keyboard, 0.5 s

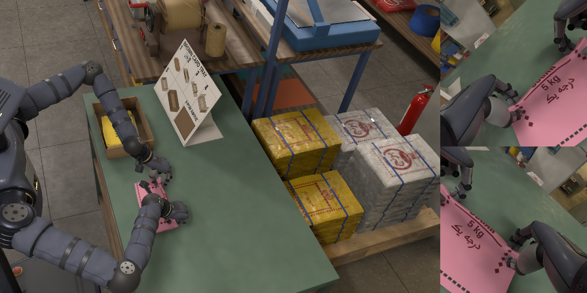R -19 1414 974, -5 100 5, 84 2 54, 15, tips 15 31 124, 24 62 126, 6 60 125, -10 40 66, -21 39 60. L -84 1413 1145, -1 100 -7, -99 -3 -16, 12, tips 15 -32 124, 24 -59 126, 6 -59 126, -10 -40 66, -21 -39 59. Base. Camera 2270, 8 72 69, 99 -11 0

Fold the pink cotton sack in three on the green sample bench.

R> a2 s1 x15 thumb 0 9 0 index 0 -8 0 middle 0 -7 0 L> a3 f1 x12 thumb 0 -4 0 index 0 7 0 middle 0 7 0
